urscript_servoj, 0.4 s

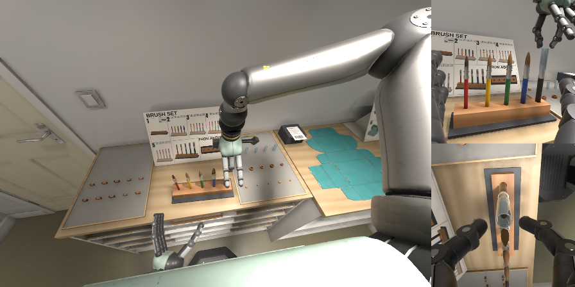R joints 117 27 -113 119 -70 17 0, 441 -103 234, -1 0 -100, -100 -1 1, 35, tips 0 -27 145, 23 102 129, 0 26 147, -23 99 132. L joints -61 -8 2 119 -40 45 67, 268 94 164, 90 -32 31, -33 -94 0, 126, tips 0 76 145, 23 -74 147, 0 -74 147, -23 -74 147. Torso joints 836. Base. Head -8 48. Camera 130 -11 701, 66 -9 -74, -14 -99 0
servoj([2.0469, 0.4642, -1.9731, 2.0754, -1.2140, 0.2947, -0.0006]) # right
rq_move(183) # right
set_thumb([0.000, -0.027, 0.145]) # right
set_index([0.023, 0.102, 0.129]) # right
set_middle([0.000, 0.026, 0.147]) # right
set_ring([-0.023, 0.099, 0.132]) # right
servoj([-1.0733, -0.1457, 0.0366, 2.0790, -0.6922, 0.7780, 1.1710]) # left
rq_move(0) # left
set_thumb([0.000, 0.076, 0.145]) # left
set_index([0.023, -0.074, 0.147]) # left
set_middle([0.000, -0.074, 0.147]) # left
set_ring([-0.023, -0.074, 0.147]) # left
set_torso([0.836])
set_base([0.000, 0.000, 0.0000])
set_head([-0.1403, 0.8387])

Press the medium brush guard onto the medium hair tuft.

servoj([2.0661, 0.5335, -2.0489, 1.9037, -1.2383, 0.3362, -0.2538]) # right
rq_move(182) # right
set_thumb([0.000, -0.028, 0.145]) # right
set_ring([-0.023, 0.103, 0.129]) # right
servoj([-1.0708, -0.1454, 0.0371, 2.0763, -0.6919, 0.7780, 1.1714]) # left
set_middle([0.000, -0.073, 0.147]) # left
set_ring([-0.023, -0.073, 0.147]) # left
set_base([0.000, 0.000, -0.0002])
